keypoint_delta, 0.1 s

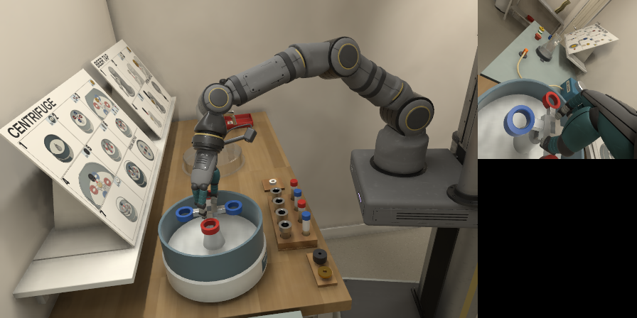R -96 408 566, -1 100 -1, -36 -1 -93, 20, tips 12 17 104, 12 61 105, 5 38 53. Base. Camera 563, -4 47 88, 100 9 0

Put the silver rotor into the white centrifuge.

R500504500495500486506501514t501520495i503480495m500500500 B500500500
